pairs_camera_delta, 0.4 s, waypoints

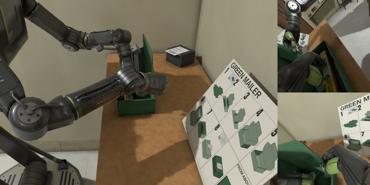R 53 -45 985, -10 0 100, 99 6 10, 1, tips 16 42 123, 21 56 125, 4 60 126, -13 59 121, -28 54 109. L -47 -16 1114, 8 85 53, -23 -50 83, 30, tips 15 -25 124, 21 -70 125, 4 -70 125, -13 -71 122, -28 -73 110. Base. Camera 1422, 2 -85 -52

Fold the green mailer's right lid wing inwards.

R: position x=-1 y=+0 z=+1 rotation rx=+0.0 ry=+0.1 rz=-0.7 grip=-1 thumb thumb_x=+0 thumb_y=+3 thumb_z=-1 index index_x=-1 index_y=-2 index_z=+0 middle middle_x=+0 middle_y=-2 middle_z=+0 ring ring_x=+0 ring_y=-1 ring_z=+0 little little_x=+0 little_y=+0 little_z=+0 | L: position x=-2 y=+6 z=+6 rotation rx=+0.5 ry=-0.5 rz=+0.3 grip=+7 thumb thumb_x=+0 thumb_y=+5 thumb_z=+1 index index_x=+0 index_y=-5 index_z=+2 middle middle_x=+0 middle_y=+0 middle_z=+0 little little_x=+0 little_y=+1 little_z=+0 | base forward=+0 left=+0 turn_left=+0.0
